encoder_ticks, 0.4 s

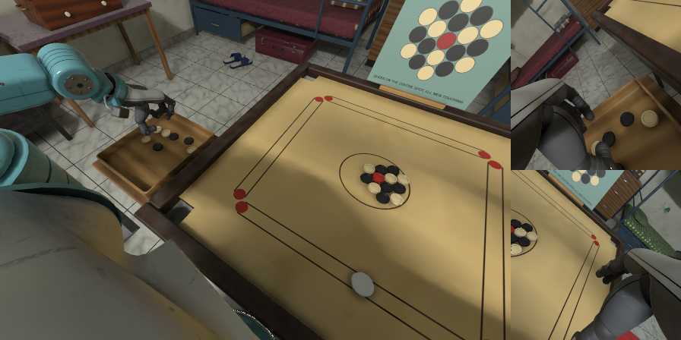R joints 86 50 -46 132 -123 106 -117, 526 -211 871, 0 0 -100, 100 0 0, 96, tips 15 -12 123, 21 106 124, 4 106 125. L joints 109 126 -99 129 69 -47 24, 370 523 758, 0 0 -100, -97 -24 0, 22, tips 16 -21 107, 17 -73 108, 7 -43 74. Torso joints 104. Camera 222 49 1142, 44 40 -81, 67 -74 0
3023,2615,1524,3551,653,3250,715,96,15,-12,123,21,106,124,4,106,125,3287,3478,918,3517,2839,1513,2321,22,16,-21,107,17,-73,108,7,-43,74,104

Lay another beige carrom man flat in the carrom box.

3028,2614,1527,3552,657,3254,715,96,15,-12,123,21,106,124,4,106,125,3301,3326,939,3595,2747,1429,2510,25,16,-19,107,17,-75,108,7,-43,74,101
